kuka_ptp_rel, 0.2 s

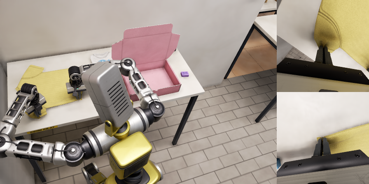R joints 101 8 -96 81 -79 88 -92, 449 25 22, 1 0 -100, 27 96 0, 4. L joints 99 57 -91 103 -84 95 -118, 443 267 31, 1 0 -100, 28 -96 0, 4. Torso joints 229. Base. Camera -439 330 1196, 48 -42 -77, -56 -82 9

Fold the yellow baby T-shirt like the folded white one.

R: PTP_REL {A1 0.83, A2 0.37, A3 0.68, A4 -0.64, A5 0.69, A6 1.14, A7 -0.87}
R: GRIP(5.1)
L: PTP_REL {A1 1.76, A2 -1.77, A3 1.31, A4 -2.58, A5 0.77, A6 2.31, A7 -2.25}
L: GRIP(5.1)
